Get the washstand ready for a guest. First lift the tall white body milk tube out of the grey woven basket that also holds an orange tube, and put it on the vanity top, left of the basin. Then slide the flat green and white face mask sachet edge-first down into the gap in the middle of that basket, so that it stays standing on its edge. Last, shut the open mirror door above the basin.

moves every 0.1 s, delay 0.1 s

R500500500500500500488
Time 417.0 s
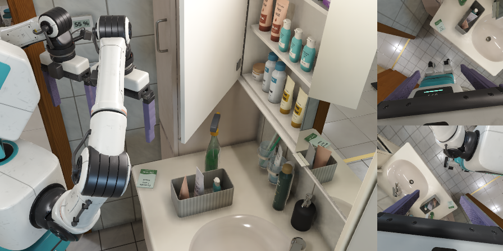C539 R464656439500600501412500547128e465624373 L421668476500600500588500453128e358634499

R501508503501503502500e509505499
R502519508504507505484e524514497
R504532515507512509500
R505543520509517513497
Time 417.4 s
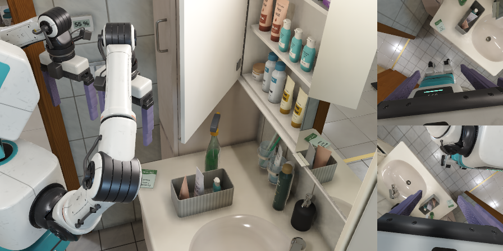C539 R465664443493600506417491556112e472629371 L421668476500600500588500453128e358634499

R504549523511519515500
R504552525511520515497
R505553526511520515500
R506552526512520515496
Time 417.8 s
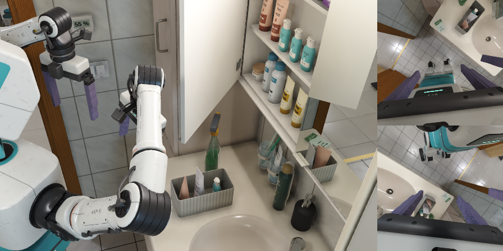C539 R467686453476593526442464573106e485645364 L421668476500600500588500453128e358634499

R506546523511519514500
R506538519509516512500e518545488
R507533517508514510500e514545491
R506532517507514509497e505533489
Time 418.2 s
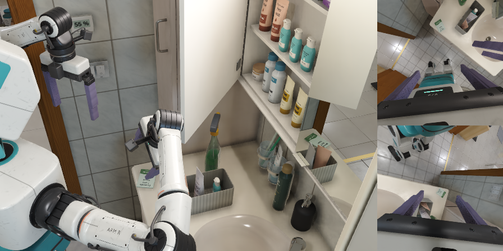C539 R469704462468582547471444578102e494667358 L421668476500600500588500453128e358634499

R507532518507514510500e492507486
R509532518508516511497
R511534520509519512500
R513537523511522514500
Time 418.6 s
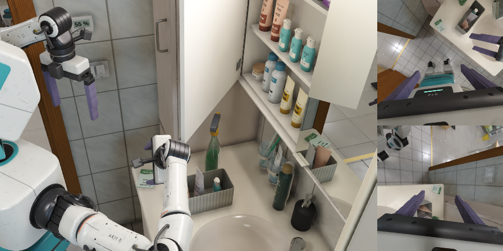C539 R472719471467570564500432574096e491669353 L421668476500600500588500453128e358634499

R517537523511524515500
R519534522511524515495
R521531521511525515500
R523529520510525515500
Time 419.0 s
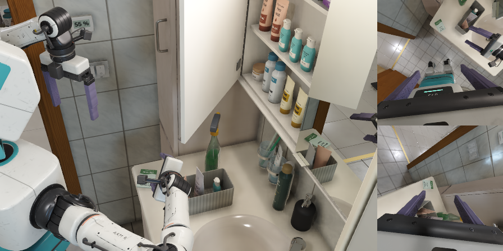C539 R480734482480550584541426554091e493673355 L421668476500600500588500453128e358634499

R524524518510525515500
R525520516510526514500
R525517514510526514500
R524517512509526514503
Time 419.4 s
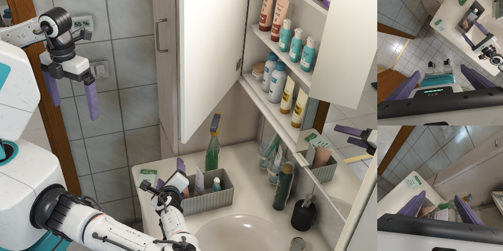C539 R489742490504533594572433520091e500683362 L421668476500600500588500453128e358634499

R521515510509527515500
R518513507509527515500
R516510505508526514495
R514508504508526514500
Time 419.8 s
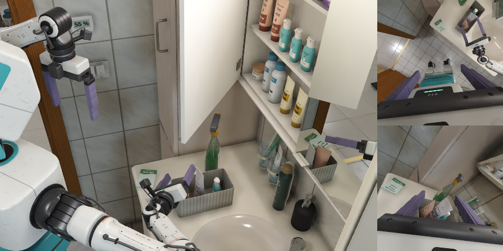C539 R497748493535525590585451481094e503701370 L421668476500600500588500453128e358634499

R511506503509527514500
R508505502508527513505
R505504501508527513500
R503502499508527514500
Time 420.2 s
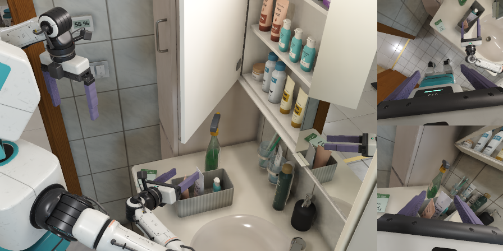C539 R501750495563525574578474443089e501723383 L421668476500600500588500453128e358634499

R502502497508527514500
R502503497508526513500
R500503497507522511500e479528538
R500502497505517509500
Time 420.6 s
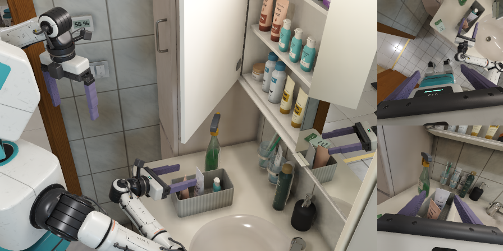C539 R501751494580532550554496416089e492740400 L421668476500600500588500453128e358634499

R501500498503510505500
R500500499501504502500
R500500500
hold
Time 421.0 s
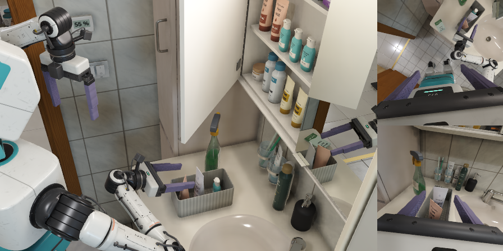C539 R501751493583535543546500411089e489743405 L421668476500600500588500453128e358634499

R500500501500500500496
R505502503
R512505506
R520508509500500499505
R525511512
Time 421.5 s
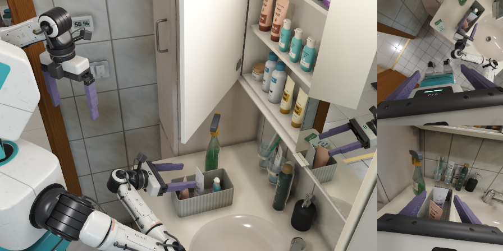C539 R504753495583535543546500411084e490742404 L421668476500600500588500453128e358634499

R527512514
R527512515
R523511512
R517509509
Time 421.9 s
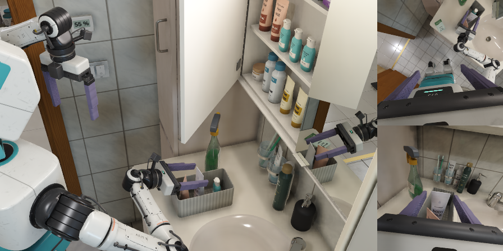C539 R516758501584534543545500411084e492740404 L421668476500600500588500453128e358634499

R510505505
hold
hold
R500500500500500500462
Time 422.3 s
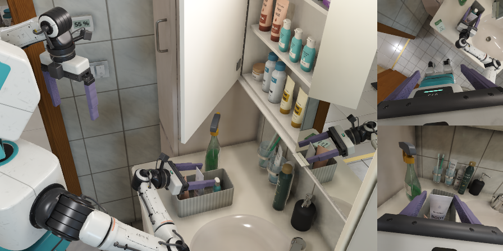C539 R520760503584534543546500411084e492740404 L421668476500600500588500453128e358634499

hold
hold
hold
hold
hold
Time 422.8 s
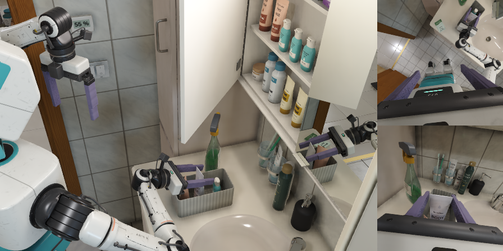C539 R520760503584534543546500411057e492740404 L421668476500600500588500453128e358634499

hold
hold
R497487501500500499500
R495472501500500497500
R494458501501500496500
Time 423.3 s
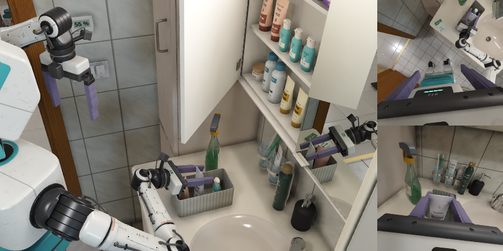C539 R519756503584533543546499411057e492739405 L421668476500600500588500453128e358634499

R493450501502499495500
R491448507502498496500
R488454516501497497500
R484471533500492499500
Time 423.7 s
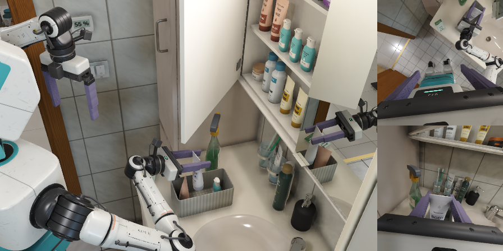C539 R516735505585527546548498412057e494735412 L421668476500600500588500453128e358634499

R480489547499488502500
R478499552499486503500
R476503552499486504500
R476510549498486504500
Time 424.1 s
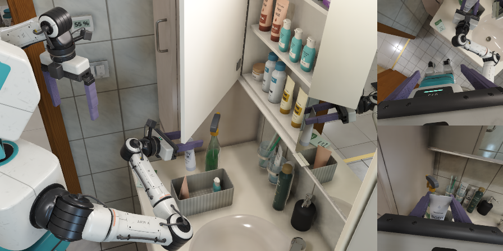C539 R507730525575530558562498421057e491734425 L421668476500600500588500453128e358634499

R478520544498487503500
R485536529499491502500
R492547513
R497542503
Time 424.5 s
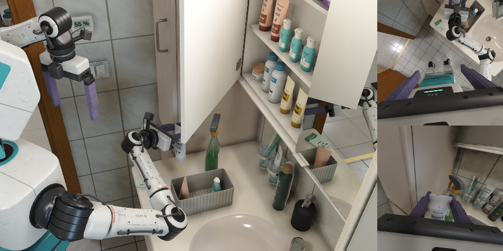C539 R499741541565535568573499431057e487737428 L421668476500600500588500453128e358634499

R499530499
R500516499
hold
hold
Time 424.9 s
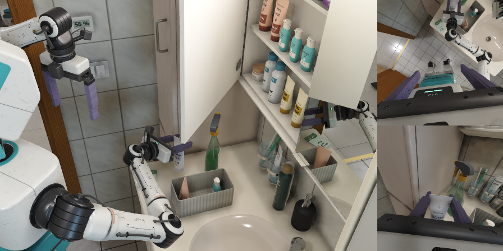C539 R499752541564535568573500432057e486740426 L421668476500600500588500453128e358634499

hold
R500507500
R500514500
R500517500
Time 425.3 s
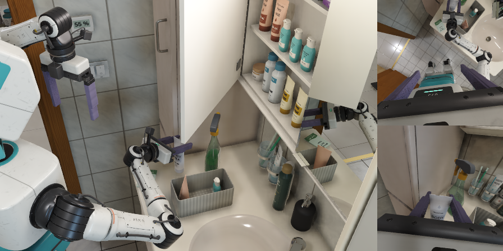C539 R499755541564535568573500432057e485741426 L421668476500600500588500453128e358634499

R499515500
R500511499
R500508499500499500526
R500505500
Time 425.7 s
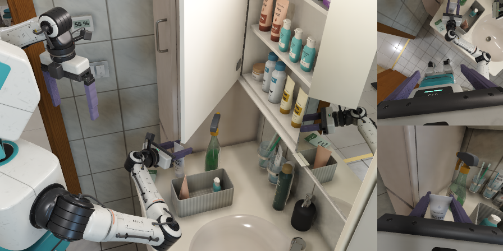C539 R499760541564535569573500432057e484742425 L421668476500600500588500453128e358634499

hold
hold
hold
hold
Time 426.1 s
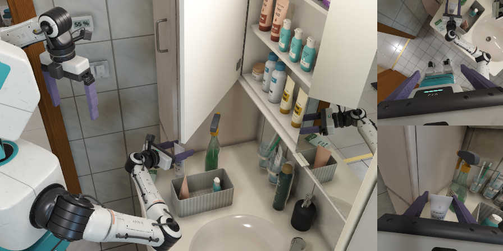C539 R499761541564535569574500432082e484742425 L421668476500600500588500453128e358634499

hold
hold
hold
R492496491500500500503
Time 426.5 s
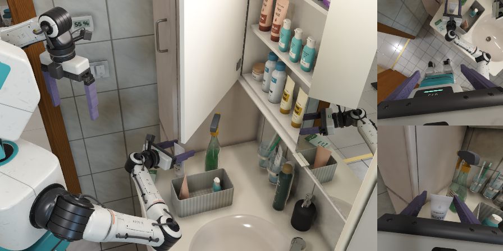C539 R499761541564535569574500432083e484742425 L421668476500600500588500453128e358634499

R483491481500500500504
R475488473500499501500
R471490470498498501504
R470500473495493502500
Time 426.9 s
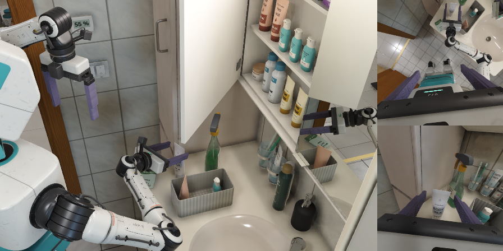C539 R489757530562536570575500434088e485743419 L421668476500600500588500453128e358634499

R471511480492488503500
R473517486491486504500
R475518489490485505500
R475518490490485505500
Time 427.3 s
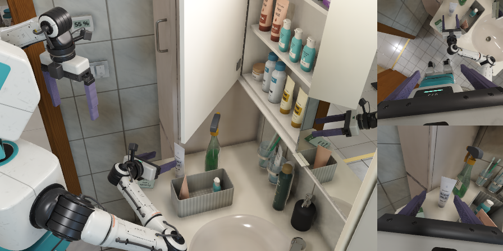C539 R477763523545549575587497450088e490741412 L421668476500600500588500453128e358634499

R476518490490485504505
R476518489490485504500
R476518489491485505500
R476518488491485505500
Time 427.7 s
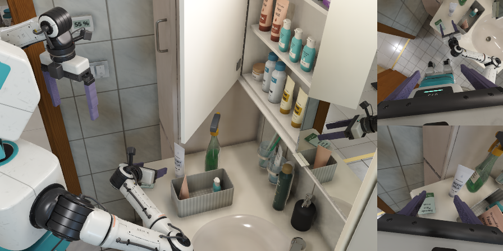C539 R466771518524562575596497471091e494737407 L421668476500600500588500453128e358634499

R477517488491486505500
R482513491493489504500
R488508493495492502500
R494505496497496501500
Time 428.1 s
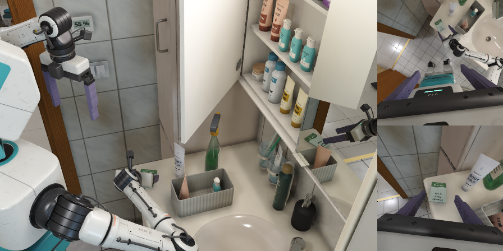C539 R458776514509570571599500488093e496734405 L421668476500600500588500453128e358634499

hold
R500500500500500501503
hold
R500500500500500500500
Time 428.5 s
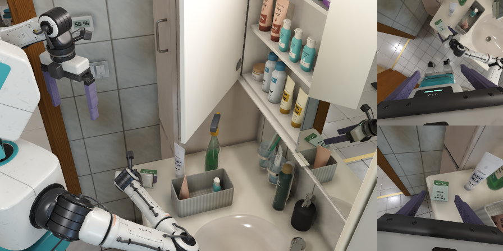C539 R458777514507571570599501489093e497733405 L421668476500600500588500453128e358634499

hold
R500500500500500500494
hold
hold
R501509505
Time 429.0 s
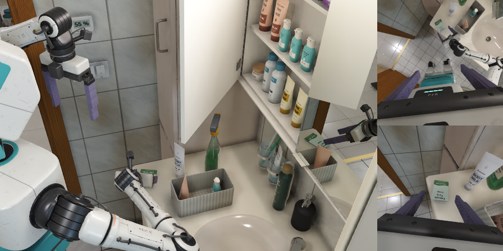C539 R457777514507571570599501489092e497733405 L421668476500600500588500453128e358634499

R501518509499500499494
R502524512
R503523512500500500500
R501519508
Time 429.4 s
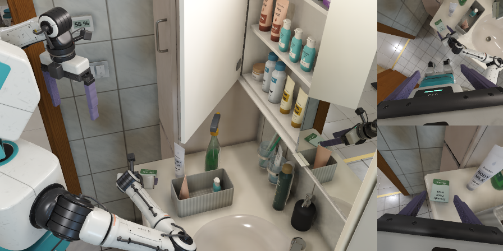C539 R458786519508571570599500489086e494737408 L421668476500600500588500453128e358634499

R500513504
R500510504
R500509504
R500506502
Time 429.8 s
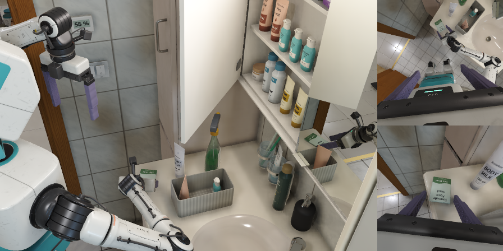C539 R458792520507571570599500489086e492738409 L421668476500600500588500453128e358634499

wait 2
R500499500500500500475
hold
R500500500
hold
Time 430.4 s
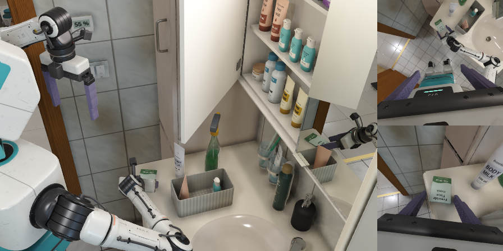C539 R458792520507571570599500489085e492739409 L421668476500600500588500453128e358634499

hold
hold
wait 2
R500489498
R500477497
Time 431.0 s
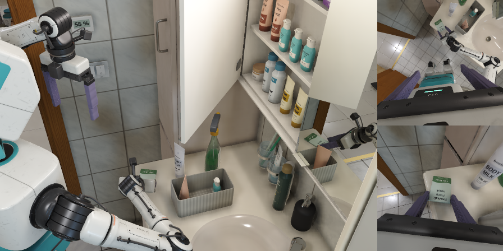C539 R458790520507571570599500489069e493738409 L421668476500600500588500453128e358634499

R501466496
R500461496
R499468496
R499479497
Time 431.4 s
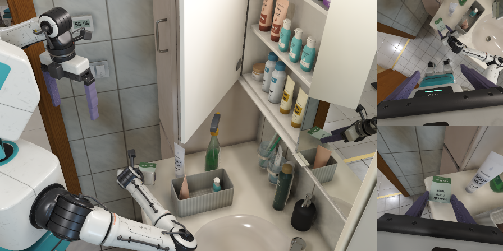C539 R458776519507571570599500489069e497733410 L421668476500600500588500453128e358634499

R499490499
R500497500
hold
hold
R501495498505508505500e495509493
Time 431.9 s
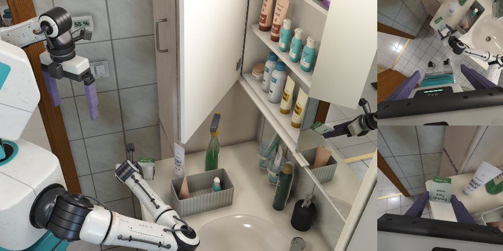C539 R458772518507571570599500489069e497732410 L421668476500600500588500453128e358634499

R502490496509517510500
R502485494513525515500
R503482493516530518500
R504480492518533519500
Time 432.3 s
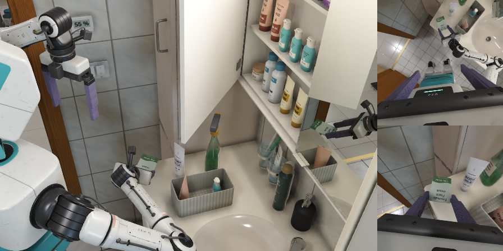C539 R459767516516563576591521463069e491740405 L421668476500600500588500453128e358634499

R505479491518534520500e464535496
R505479490518534520500
R505480489518534520500
R505481489518534520500
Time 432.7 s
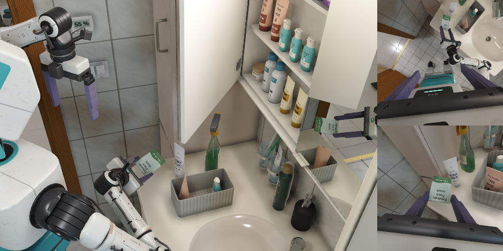C539 R461758512539550578552558437069e475755404 L421668476500600500588500453128e358634499

R505482489518533520500
R506483489519532520500
R508483489520532520500
R510484490521531520500
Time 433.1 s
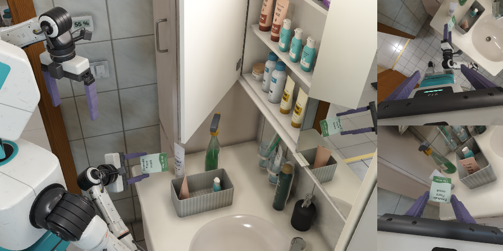C539 R464751507560545566498583445069e455763411 L421668476500600500588500453128e358634499

R511485491523530520500e450508514
R512486491524529519500
R513486491525528518500e470500515
R516486493527527518500e486497517
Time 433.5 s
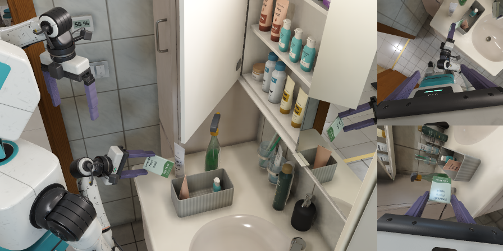C539 R469744502573545551455588487069e437765417 L421668476500600500588500453128e358634499

R519487494529526517500e495496517
R521488495530526515500e500496513
R523488496531525514500e498496510
R526489497532524513500e499497509
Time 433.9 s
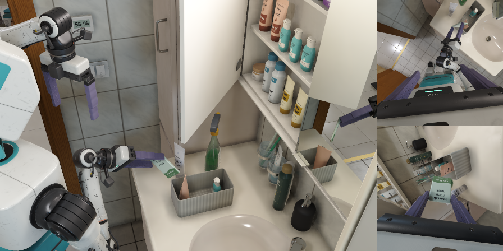C539 R478738500580544540441567545069e436763423 L421668476500600500588500453128e358634499

R527490497533524512500e499497509
R529490497533524512500e503496511
R531491497532522512500
R537500498524518512500
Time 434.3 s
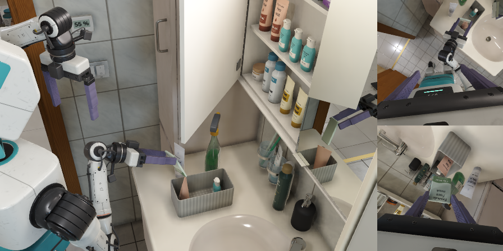C539 R492734498586542530460517590069e436762429 L421668476500600500588500453128e358634499

R543511499515513511500e499496511
R542523499506507511500
R535532500499502512500
R524539500496500513500
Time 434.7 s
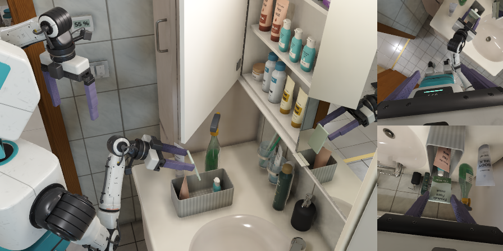C539 R508741498582552525471500596069e437760432 L421668476500600500588500453128e358634499

R514543501495499514500
R508537502496499513500
R505527502497499510500
R502515501
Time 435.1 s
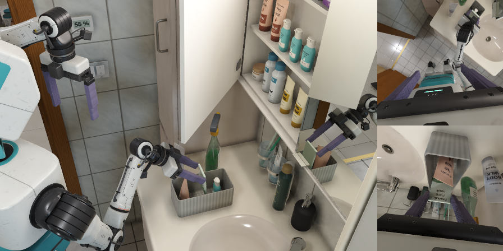C539 R514757498570568521471500596069e439759434 L421668476500600500588500453128e358634499

R500505500
R499501500500500500500
hold
R500501500
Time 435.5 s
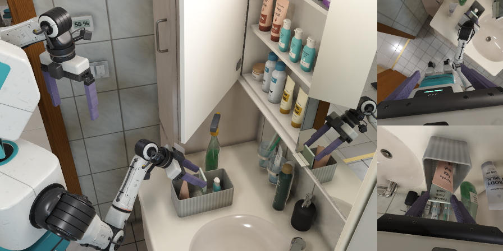C539 R514760498568570521470500596069e438759434 L421668476500600500588500453128e358634499

R500510500
R500520499
R500523500500500500500
R500523501
